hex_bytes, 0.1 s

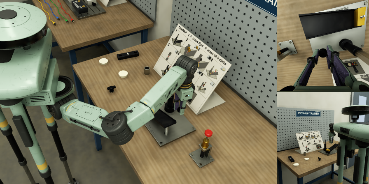R 195 912 852, 1 100 -1, -29 1 96, 23. Base. Camera 1037, 0 69 73, 100 -1 0

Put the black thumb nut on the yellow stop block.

8C48DE7DD7F87F4711E0B800800800
